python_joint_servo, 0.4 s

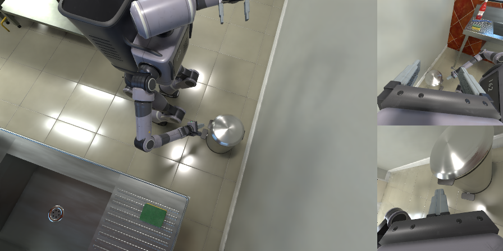R joints 20 56 -78 94 -127 -5 27, 357 -200 426, 50 63 -59, 37 -78 -51, 0. L joints 89 34 -25 117 -83 89 15, 356 91 1078, 39 -79 -47, -92 -38 -11, 94. Torso joints 140. Camera 387 -614 1742, -8 28 -96, 94 33 1
right.servo_j([0.348, 0.980, -1.361, 1.638, -2.209, -0.081, 0.479])
right.gripper.move(0.000)
left.servo_j([1.559, 0.599, -0.440, 2.037, -1.441, 1.561, 0.265])
left.gripper.move(0.094)
torso.move(0.140)

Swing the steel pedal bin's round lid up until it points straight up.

right.servo_j([0.530, 0.966, -1.598, 1.584, -2.217, -0.119, 0.592])
